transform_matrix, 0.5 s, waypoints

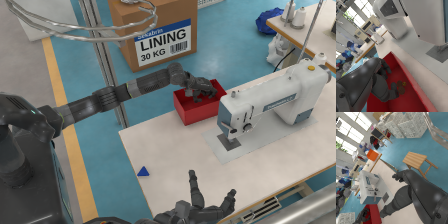R 474 -195 1080, 61 76 -24, 66 -65 -39, 96, tips 15 -12 123, 21 106 124, 4 106 125, -13 107 122, -28 104 102. L 732 278 837, 12 -2 -99, -98 15 -12, 17, tips 17 -25 106, 17 -70 108, 6 -44 74, -10 -40 66, -21 -39 59. Camera 276 -457 1726, 23 63 -75, 91 -41 -6
right matrix: 0.447 0.657 0.607 0.474 -0.081 -0.646 0.759 -0.195 0.891 -0.389 -0.236 1.080; gripper: 0.096; thumb: 0.015 -0.012 0.123; index: 0.021 0.106 0.124; middle: 0.004 0.106 0.125; ring: -0.013 0.107 0.122; little: -0.028 0.104 0.102
left matrix: -0.155 -0.980 0.122 0.732 -0.988 0.154 -0.017 0.278 -0.002 -0.123 -0.992 0.837; gripper: 0.017; thumb: 0.017 -0.025 0.106; index: 0.017 -0.070 0.108; middle: 0.006 -0.044 0.074; ring: -0.010 -0.040 0.066; little: -0.021 -0.039 0.059

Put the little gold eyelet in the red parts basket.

right matrix: 0.447 0.657 0.607 0.474 -0.081 -0.646 0.759 -0.195 0.891 -0.388 -0.235 1.080
left matrix: -0.194 -0.865 0.463 0.696 -0.980 0.186 -0.063 0.275 -0.032 -0.466 -0.884 0.921
